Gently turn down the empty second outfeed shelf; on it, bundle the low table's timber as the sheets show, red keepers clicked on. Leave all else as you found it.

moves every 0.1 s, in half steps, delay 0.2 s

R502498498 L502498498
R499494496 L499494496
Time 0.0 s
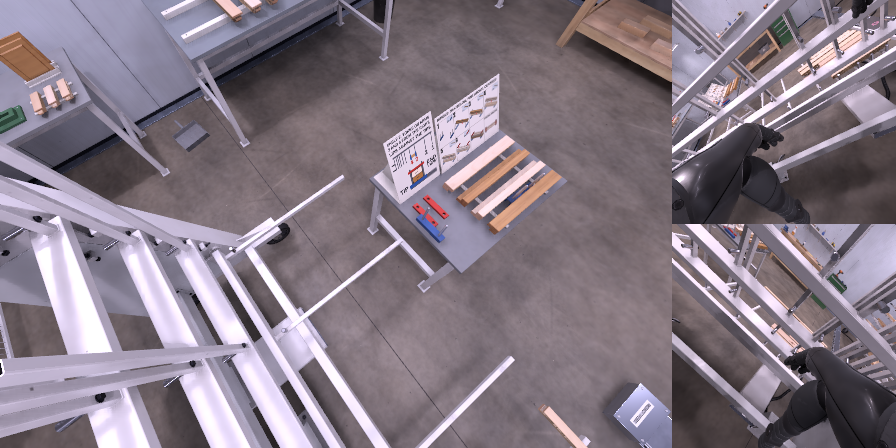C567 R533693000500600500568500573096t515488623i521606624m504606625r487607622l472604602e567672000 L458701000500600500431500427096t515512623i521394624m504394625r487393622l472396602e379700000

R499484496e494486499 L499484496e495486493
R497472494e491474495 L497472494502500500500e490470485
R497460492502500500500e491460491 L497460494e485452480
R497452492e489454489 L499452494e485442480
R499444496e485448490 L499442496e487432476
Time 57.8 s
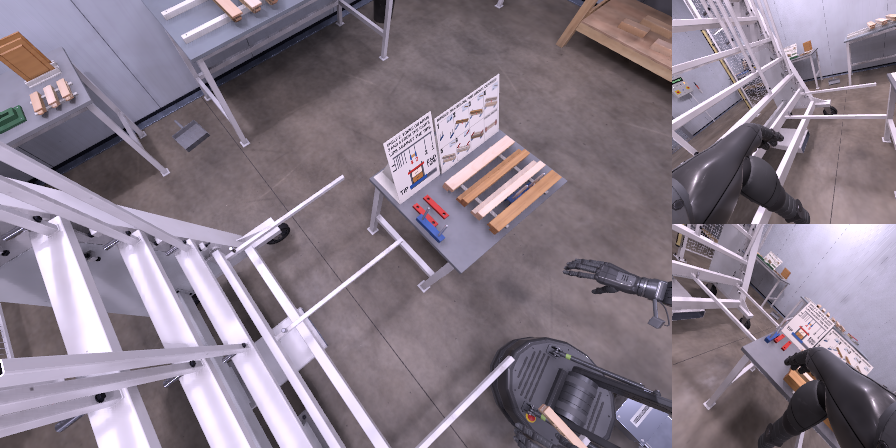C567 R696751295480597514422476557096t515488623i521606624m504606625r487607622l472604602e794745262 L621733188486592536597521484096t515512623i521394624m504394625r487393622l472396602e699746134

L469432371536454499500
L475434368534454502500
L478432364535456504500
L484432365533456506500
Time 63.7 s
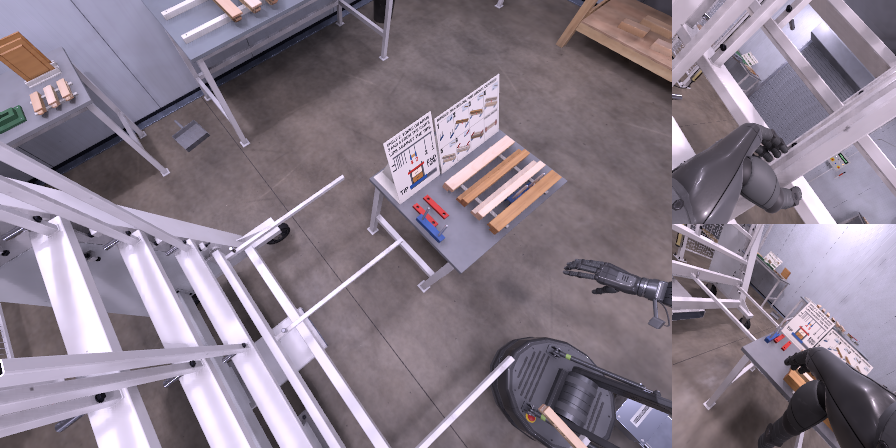C567 R696751295480597515422476557096t515488623i521606624m504606625r487607622l472604602e794745262 L556653026400501510510499600052t515486625i521420625m504419625r488419622l472417609e659684095

Lt500489500i500513500m500512500r500512500l500512500
Lt500489500i500511500m500512500r500511500l500511500
Lt499500500i500506500m500505500r500505500l500505500
Lt500499500i500501500r500504500l500504500
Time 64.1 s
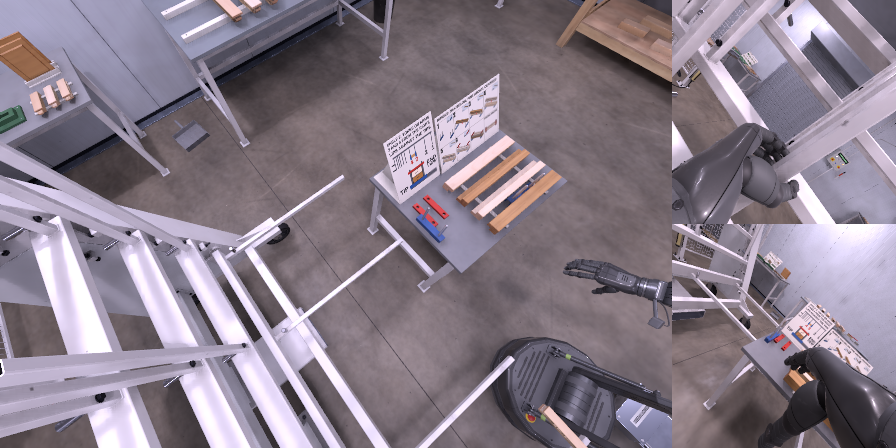C567 R696751295480597514422476557096t515488623i521606624m504606625r487607622l472604602e794745262 L554654027400501510510499600027t515475625i521434626m504433625r488433622l472431609e659683095

L502498500500502500500t501491497i500504498m500500499r500505500l501501500
Lt502479493i500510496m500503498l501502500
L502496502t503469488i499515494m500506497l501502500
Lt503471489m500506498
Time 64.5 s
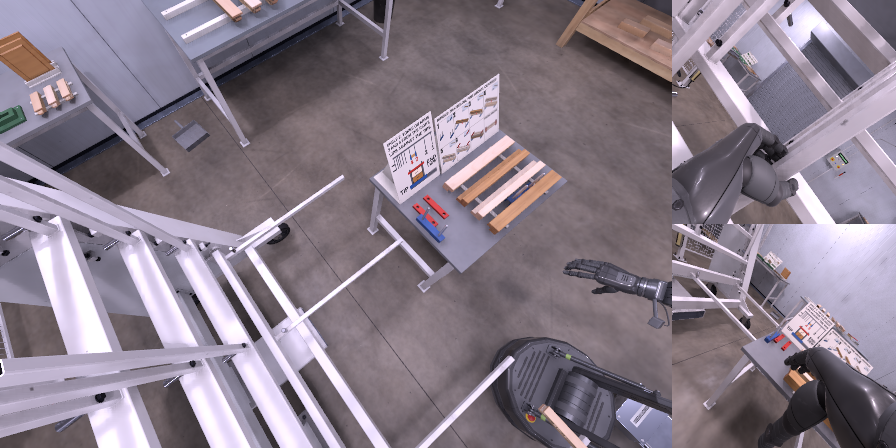C567 R696751295480597514422476557096t515488623i521606624m504606625r487607622l472604602e794745262 L554654027401501510510499599022t515474625i521438625m504437625r488438622l472435609e659683095

Lt502478492l500504499
L507496495i500510497l500505499
Lt502481493
Lt502481493
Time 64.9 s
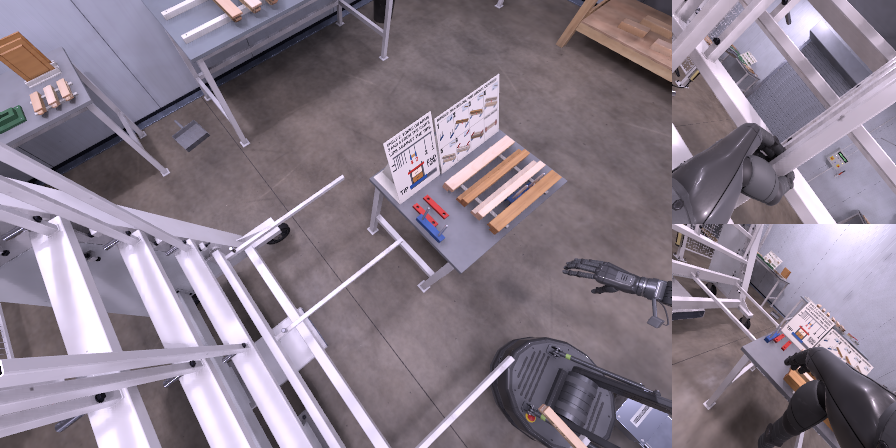C567 R695752295480597514422476557096t515488623i521606624m504606625r487607622l472604602e794745262 L554654028401501510510500599006t516464621i520444623m504443622r488441622l472434610e659683095

Lt501483494i500509496m500499500
Lt501485495i500508497
Lt501486496i500507498m500498501
L511494494t500487496i500505498
L514494498500508502500
L519494504498516502500t500487496
L525492509497522504500
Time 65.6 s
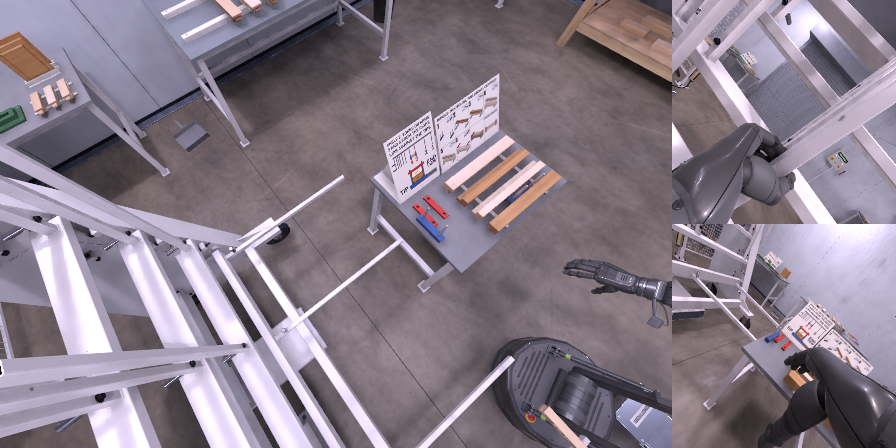C567 R695752295480597514422476557096t515488623i521606624m504606625r487607622l472604602e794745262 L554654028401501510510499599009t516466622i521444623m504441623r488441622l472434610e659683095

L530490512497526504500t500485495i499507498
L532488516497530506500t500484495i499508498
L533480518497526506500t499490497i500505499m500499500l501503499
L531468520497516506500t499495499i500503500m500498501
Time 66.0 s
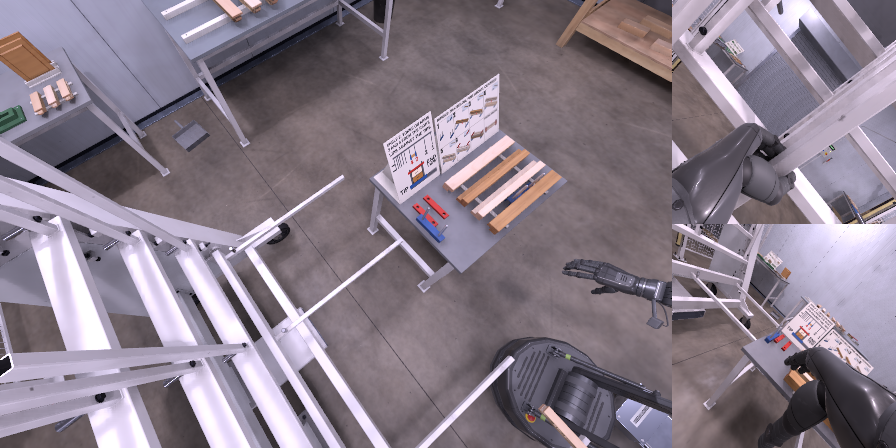C567 R695752295481597514422476557096t515488623i521606624m504606625r487607622l472604602e794745262 L556654030403499524524502597009t517465622i521443623m504441623r488441622l472434609e661685093

L525454521497508506500t501498500i500501500m500499501l501501500
L519448522497504506500t503500500i500499500m500501500l500499501e505500495
L513448521497502504500i500498500m500501499r500499500l499497501
L512448515496500503500t503497499i500497500m500499499r500498500l499497500
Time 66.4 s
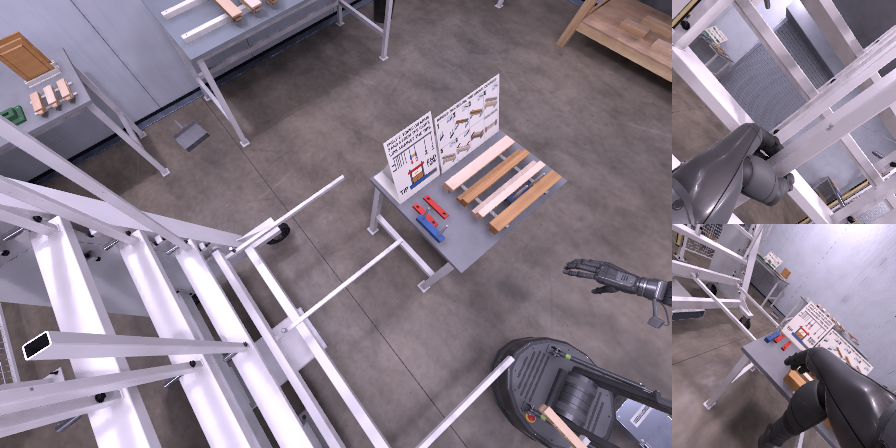C567 R696752296480597514422476557096t515488623i521606624m504606625r487607622l472604602e794745262 L560647036406496534533506594013t514470623i521444623m504440624r488441622l473436609e663688092

L515440508494496503500t503492499i500497500m500497500r500497500l499497500
L519430506492496501500t504491499i500496500m500497500r500497500l500497500
L519424510492494497500t505490499m500498500l500497500
L524420511489494495500t505488499
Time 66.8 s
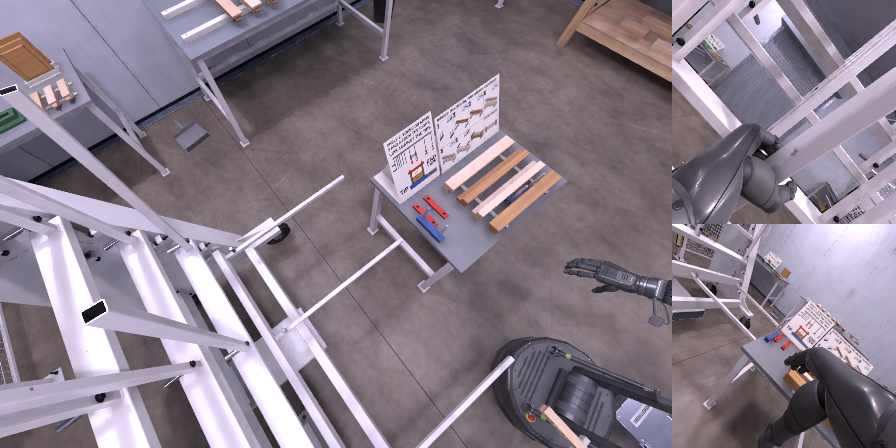C567 R696752296480597514422476557096t515488623i521606624m504606625r487607622l472604602e794745262 L563639040405495531530510595023t513477623i521441623m504439623r488439622l472432610e663689093

L526416513490494497500t506487499m500499500r500499500
L528418511490494497500t506486498
L528420511489494495500t505486498
L530422510489494495500t505486498
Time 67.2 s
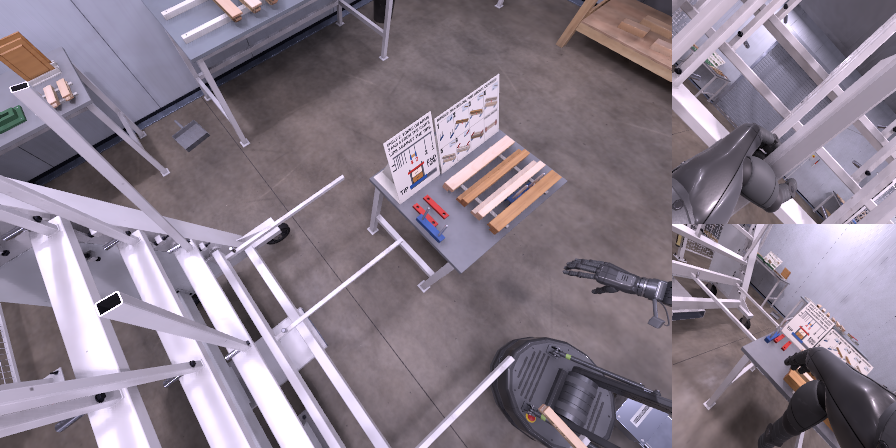C567 R696752295480597514422476557096t515488623i521606624m504606625r487607622l472604602e794745262 L567626044403498525524516596022t515474622i521439623m504437623r488437622l472430610e663686092

L534428514487492496500t504487499
L543434517483490496500t504488499
L551444524479490495500t503489499
L560454528477490493500
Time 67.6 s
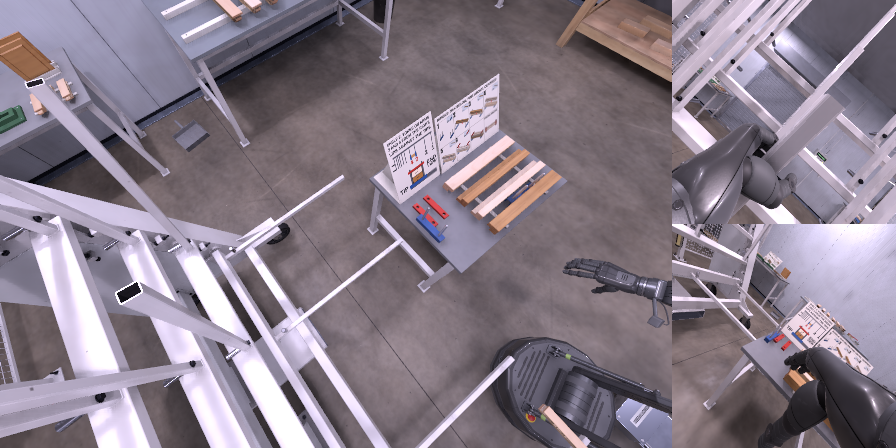C567 R696752296480597514422476557096t515488623i521606624m504606625r487607622l472604602e794745262 L573611049401502516516526595016t517469622i521439623m504437623r488437622l472430610e664681089

L565468532475490493500t501490498
L565478532477492495500
L562490530480494499500t501490498i500501500m500501500r500501500l500501500e503528506
L560500528484494502500
